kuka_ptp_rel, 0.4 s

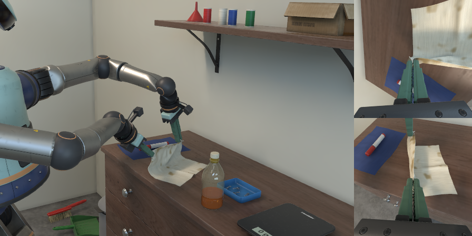R joints 76 -17 -91 73 -130 45 44, 406 317 86, 31 70 -65, 87 -48 -10, 2. L joints 105 68 -111 94 -108 83 5, 474 481 91, 15 36 -92, -35 -85 -39, 2. Torso joints 306. Camera 727 -935 581, -17 95 -28, 98 19 3

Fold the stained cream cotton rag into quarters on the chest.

R: PTP_REL {A1 -0.32, A2 -0.23, A3 -0.20, A4 -0.31, A5 -0.33, A6 -0.18, A7 0.09}
R: GRIP(0.0)
L: PTP_REL {A1 -0.25, A2 0.36, A3 -0.12, A4 0.29, A5 -0.25, A6 -0.34, A7 0.10}
L: GRIP(0.0)
